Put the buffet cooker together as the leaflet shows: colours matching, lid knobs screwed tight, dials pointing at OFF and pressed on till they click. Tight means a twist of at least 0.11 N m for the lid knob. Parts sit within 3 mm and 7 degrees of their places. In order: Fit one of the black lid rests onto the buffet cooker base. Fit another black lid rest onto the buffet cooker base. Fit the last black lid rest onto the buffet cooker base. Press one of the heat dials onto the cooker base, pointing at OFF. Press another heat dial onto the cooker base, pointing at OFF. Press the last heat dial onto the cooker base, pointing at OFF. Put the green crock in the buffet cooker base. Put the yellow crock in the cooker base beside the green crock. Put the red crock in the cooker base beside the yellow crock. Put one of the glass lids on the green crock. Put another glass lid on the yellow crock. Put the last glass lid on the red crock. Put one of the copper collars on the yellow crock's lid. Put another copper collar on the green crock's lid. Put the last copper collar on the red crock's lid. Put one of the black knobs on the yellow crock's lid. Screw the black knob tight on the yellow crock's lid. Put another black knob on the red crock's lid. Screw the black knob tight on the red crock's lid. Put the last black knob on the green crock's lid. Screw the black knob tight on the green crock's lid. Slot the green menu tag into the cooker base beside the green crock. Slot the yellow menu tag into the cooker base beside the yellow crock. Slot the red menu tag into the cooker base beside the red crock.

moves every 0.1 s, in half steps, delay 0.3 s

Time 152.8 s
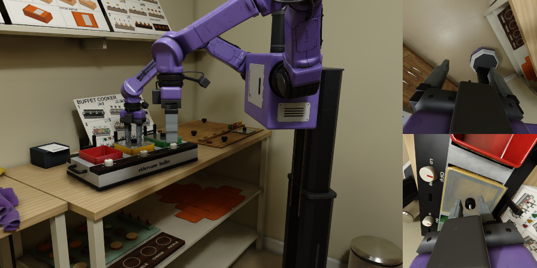C514 R433589581500600500403500524038e497483598 L484552458500600500489500599094e559460448

hold
R500480500
R502458501
R507440514500502500500
R515436534500504500500
R534448574500510500500
R551462610498516499500
R564478637498522499500
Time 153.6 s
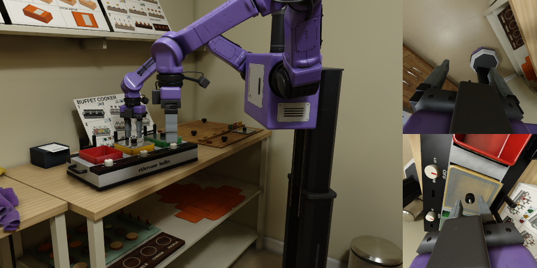C514 R434581582500600500403500525038e500478600 L484552458500600500489500599094e559460448

R572488646498524499504
R576496650501526498500
R583500648501526498500
R586502645501526498500
R589504645501524498500e546470563
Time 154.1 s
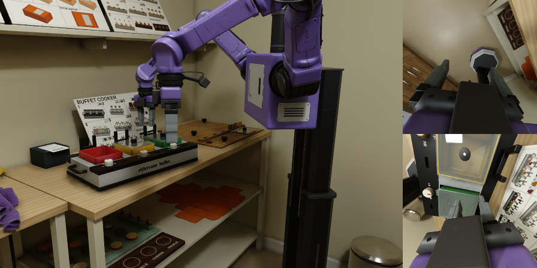C514 R446576609500600499408500538042e509465614 L484552458500600500489500599094e559460448

R590508644501524498500e544476562
R593510644501526498500e544480562
R595510641501526498500e547486565
R599510639501526498500e549490563
R602512636501524498500e550494562
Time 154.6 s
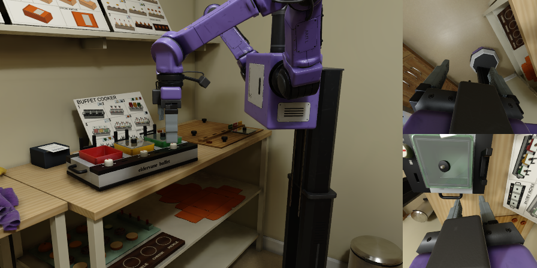C514 R464577638500600500416500554042e519459628 L484552458500600500489500599094e559460448

R605512636501526498500e550496562
R608514633501526498500e550500562
R609514631501526498504e542502552
R613516629501524498500e527506536
R614514628501524498500e510510525
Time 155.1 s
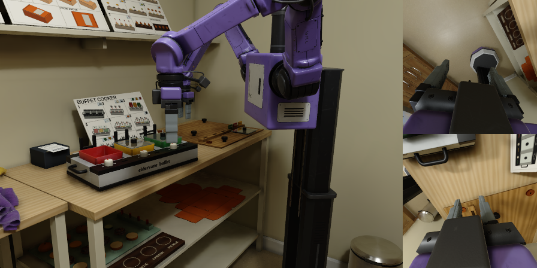C514 R485579666500600499428501569042e530457642 L484552458500600500489500599094e559460448

R617514625503526500500e497514521
R618514623503526500500e491520526
R622516622503526500500e484528534
R625516618501526498500e482536540
R628518615501526498503e479546545
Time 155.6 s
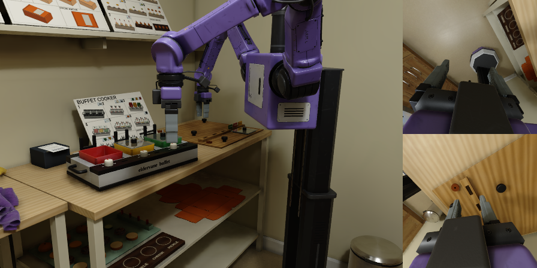C514 R509582692500600499441501581046e533459650 L484552458500600500489500599094e559460448

R627518613501524498500e489552556
R630520610503524500495e499558562
R630522607503524500500e514564570
R634528602503524500500e519572572
R633532599501524498500e524582573
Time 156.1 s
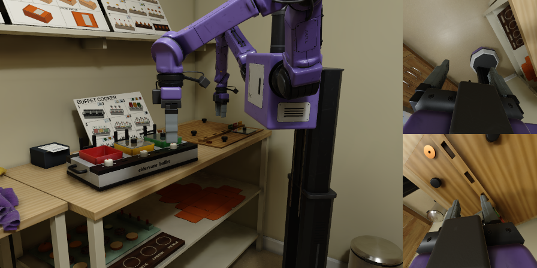C514 R535586716500600499457501590044e531469660 L484552458500600500489500599094e559460448

R630542591501520498500e531590571
R618550581501516498500e535596567
R585558558e529586552
R552556534e521566534
R522542514503502500500
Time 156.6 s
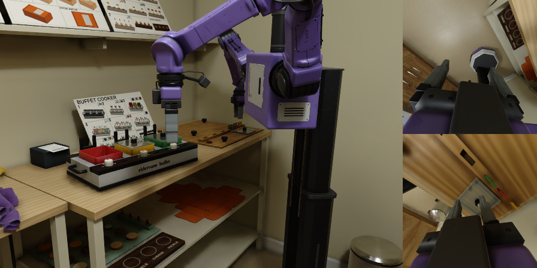C514 R562594735500600499471501596044e537486676 L484552458500600500489500599094e559460448

hold
R502506501
R500500500
hold
hold
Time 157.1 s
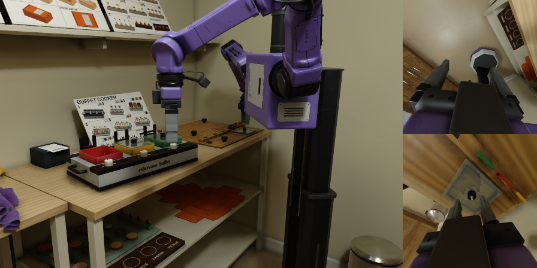C514 R569601740500600500473500596044e540495680 L484552458500600500489500599094e559460448

R498522506501500498500
R496544510
R498558509
R499552507
R500534503
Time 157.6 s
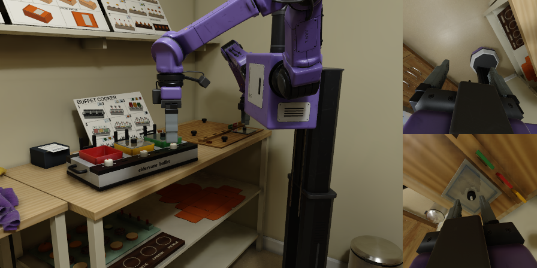C514 R568604740500600500474500596044e540497681 L484552458500600500489500599094e559460448

R500516500
hold
hold
hold
R500500500500500500460
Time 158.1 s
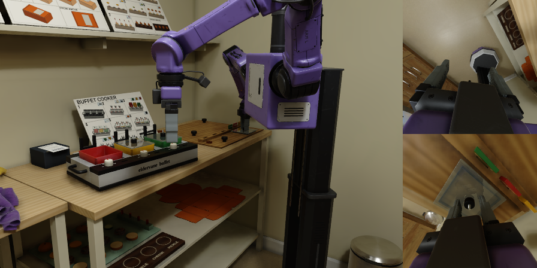C514 R568611741500600500474500596044e542502683 L484552458500600500489500599094e559460448

R502500501500500500460
R500500500500500500477
hold
R500500500
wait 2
R500482500
R500460500
R500422500
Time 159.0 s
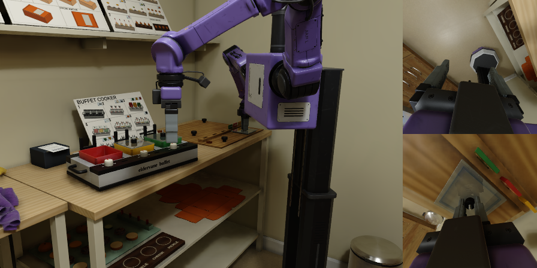C514 R568611741500600500474500596023e542502683 L484552458500600500489500599094e559460448

R500392500
R500372500
R501370498
R501390498
R500418500
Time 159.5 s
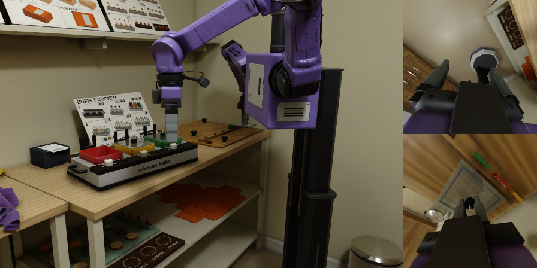C514 R568596741500600501473499596023e539492679 L484552458500600500489500599094e559460448

R500452500
hold
hold
hold
B501500501
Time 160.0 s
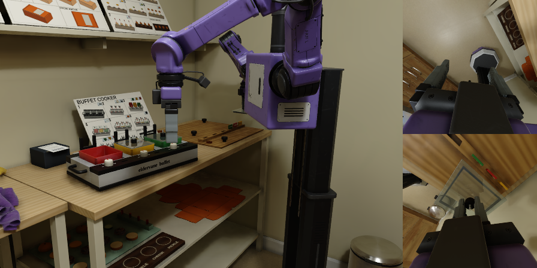C514 R568580741500600500474500596023e537484675 L484552458500600500489500599094e559460448

B510500507
B525500516
B539501526
R484496497 L485508495 B543501529
B538501526
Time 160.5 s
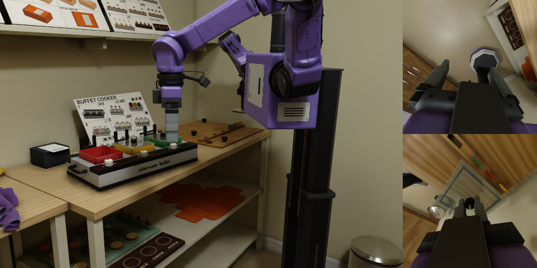C514 R562580741499600500472500596023e530484673 L483551456499600500487500599094e557460447

B523500514
R516498500
L522490506
hold
hold
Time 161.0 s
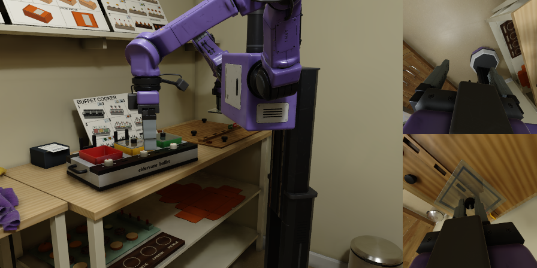C514 R530579736502600501465500594023e507484667 L471554446501600500480500598094e549460444

hold
hold
hold
hold
hold
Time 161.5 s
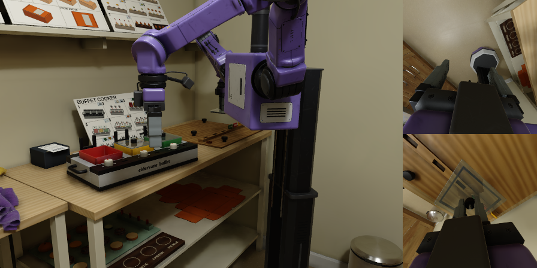C514 R533580736501600500465500594023e508484667 L473553447500600500480500598094e549460444

hold
hold
R496498499
R495498496
R482496481500496500500
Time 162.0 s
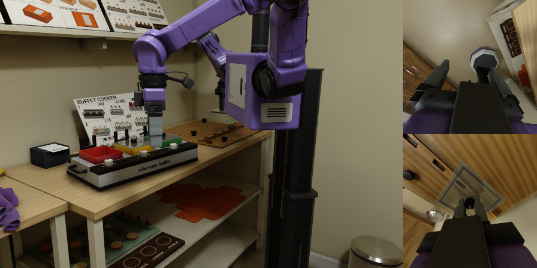C514 R534580736500600500465500594023e508484667 L474552447500600500480500598094e549460444

R458494463500492500500
R423490436500486500500
R394488414500478500500
R378486397500474500500e441448415
R376486390498470499500e441452406
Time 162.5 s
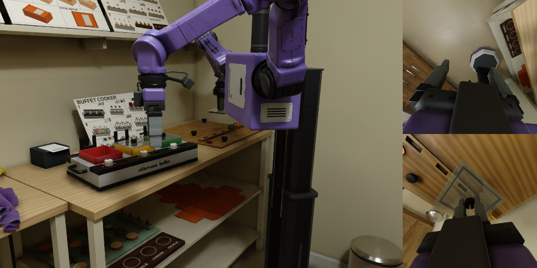C514 R528579732500600501462500592023e505480663 L474552447500600500480500598094e549460444

R378488387497472500500e447456402
R380488385497470500500e456460401
R381488381499470502500e463464396
R382488380499470502500e467468395
R385488377499472502500
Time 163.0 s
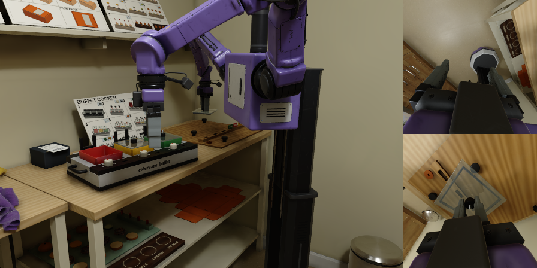C514 R502577710501600501444500583023e493470644 L474552447500600500480500598094e549460444

R387486374497472500500
R390486373498472499500
R393486373498470499500e491488394
R394488372499470502500e495494395
R395488367499470502500
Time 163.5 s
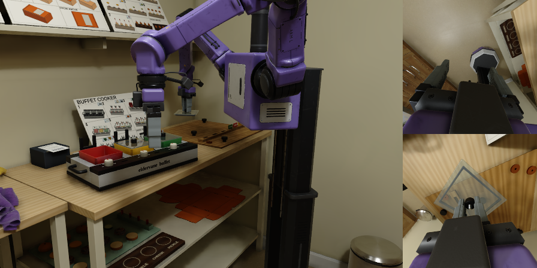C514 R478574684501600501428500570023e487464621 L474552447500600500480500598094e549460444

R397488366499472502500
R401486364499472502500
R405486362497472500500e514506414
R406486361497470500500e512510418
R409488358497470500500e517502441
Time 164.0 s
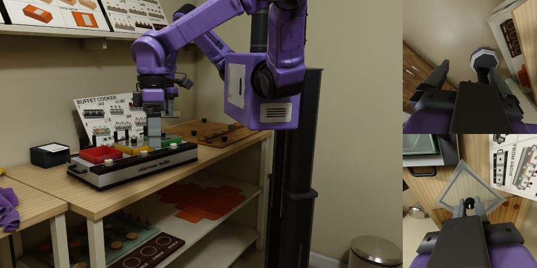C514 R457572657501600501415500553023e488464600 L474552447500600500480500598094e549460444

R410488356499470502500e522492469
R413486353499470502500e520486489
R416484353499472502500e514490496
R420484351499472502500e504496501
R421486350499472502500e495506496
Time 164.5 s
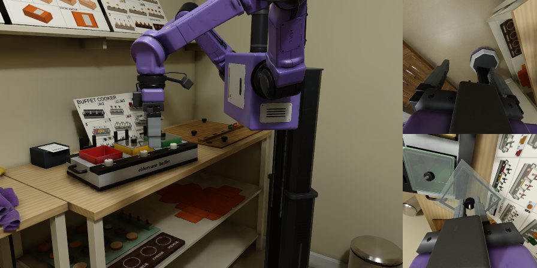C514 R438570628501600501406501534023e491464588 L474552447500600500480500598094e549460444

R424490350499470502500e485514495
R428494348499470502500e477524490
R432498346499472502500e469532489
R436504344497472500500e465544483
R439512344497472500500e459556480
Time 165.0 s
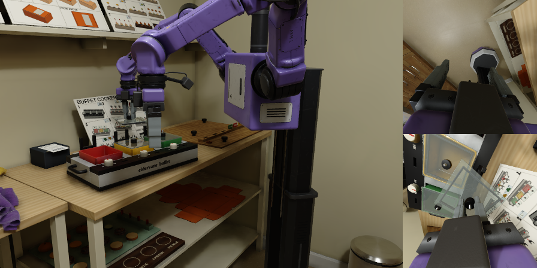C514 R422568597501600502401501513023e490466587 L474552447500600500480500598094e549460444

R444526348499472502500e450568481
R450546356499478502500e449582477
R458566374499484502500e449594477
R471576414e458586485
R484572452
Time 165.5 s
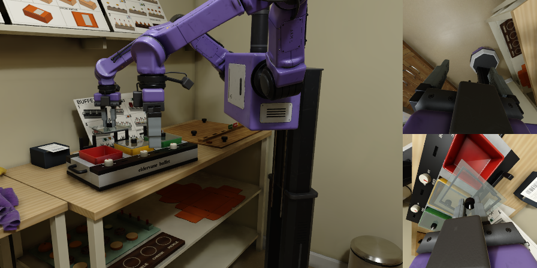C514 R409572565501600502400501493023e481478582 L474552447500600500480500598094e549460444

R493548483
hold
R500506500499500502500
R502500501
hold
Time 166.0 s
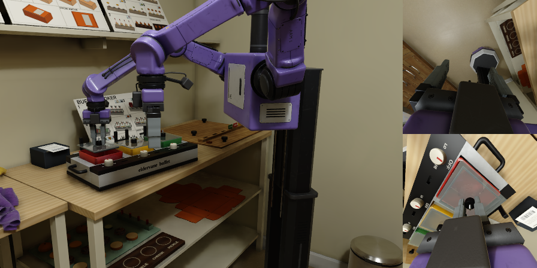C514 R405585553501600501401501490023e475491580 L474552447500600500480500598094e549460444

hold
R501498498
R505500497
R508500494499500502500
R508504494
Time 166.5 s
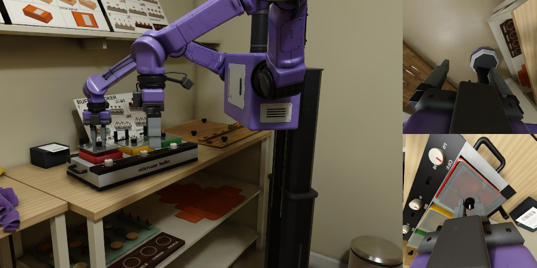C514 R406585553500600501401500490023e475491580 L474552447500600500480500598094e549460444

R507508495
R504512498
R503514500
R500512500
R500512500
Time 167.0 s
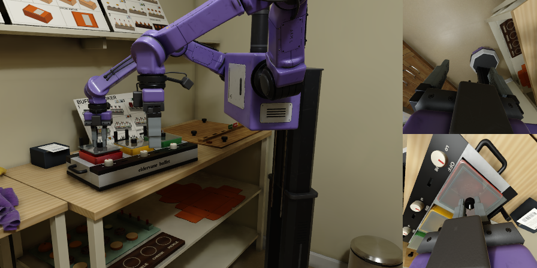C514 R407586552500600500401500490023e475490579 L474552447500600500480500598094e549460444

R500512500
R502510501
hold
hold
hold
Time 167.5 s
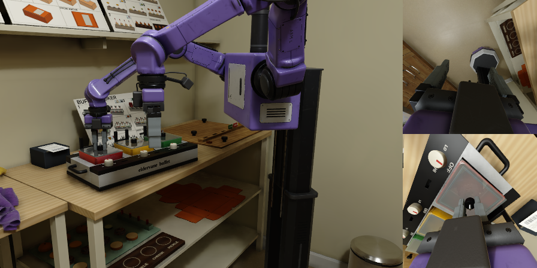C514 R407589552500600500401500490023e474492579 L474552447500600500480500598094e549460444

R500502500500498500515
hold
R500500500
hold
hold
hold
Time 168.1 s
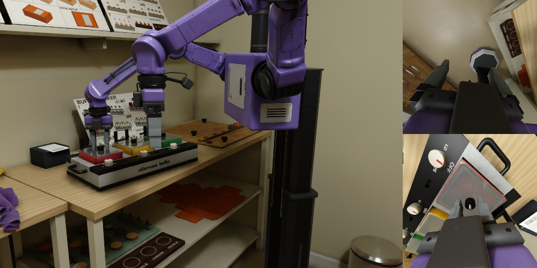C514 R407589552500600500401500489038e474492579 L474552447500600500480500598094e549460444

hold
hold
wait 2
R500480500
R500460503
R503442515500502500500
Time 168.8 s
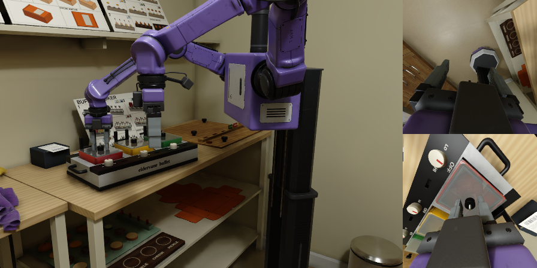C514 R407589552500600500401500489038e475492579 L474552447500600500480500598094e549460444

R510440535
R521450576500506500500
R530462616500510500505
R538474646500514500500
R541482657500516500500
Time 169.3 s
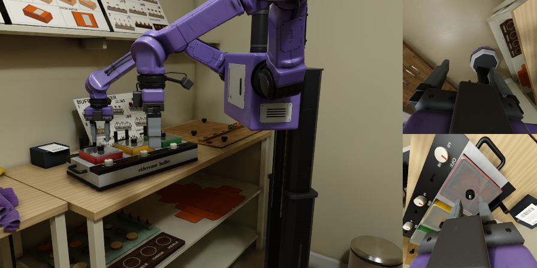C514 R408579557499600500401500490038e477483582 L474552446500600500480500598094e549460444

R546488661501516498500e526440570
R549492661501516498500e526450570
R551496661501516498500e527458573
R553498659500516500504e526464578
R556500659500516500500e526470578
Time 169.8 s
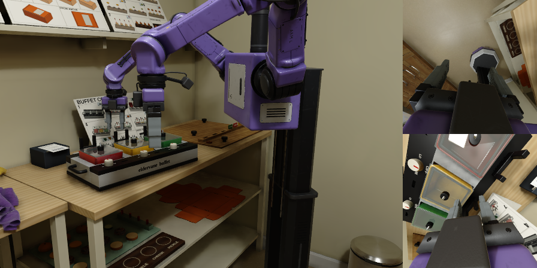C514 R417575589499600500400499501043e483469597 L474552447500600500480500598094e549460444

R556500659501516498500
R558500659501516498500
R560500657501514498500
R561502656501514498500
R561502656501516498505
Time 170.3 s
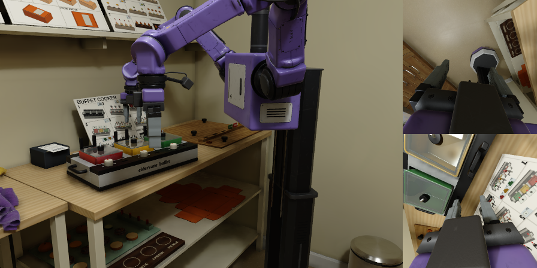C514 R428575622499600500401499512047e489462614 L474552447500600500480500598094e549460444

R560502657501516498500
R560502657501516498500e528506575
R557504660500516500500e527512573
R551502661500516500500
R544502663502516501500
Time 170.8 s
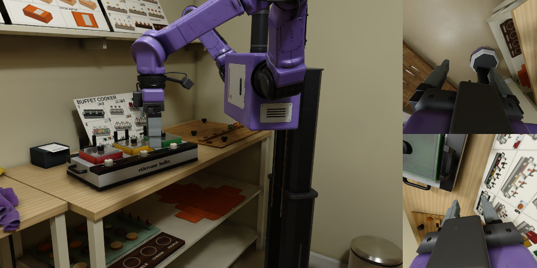C514 R440575654499600500403500523052e496461631 L474552447500600500480500598094e549460444

R536502663503514500503
R525502667503516500500
R514502668501516498495
R502504660501516498500
R491514645503512500500
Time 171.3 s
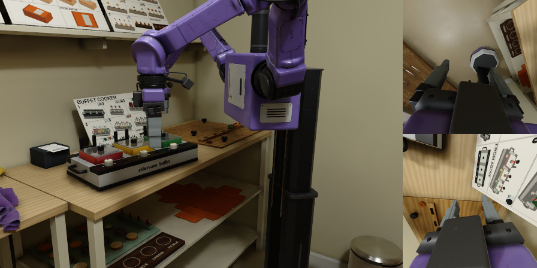C514 R449576688499600499406499533055e500467647 L474552447500600500480500598094e549460444

R484548616503508500500
R484588586
R487626555
R491642532
R496630517503502503500
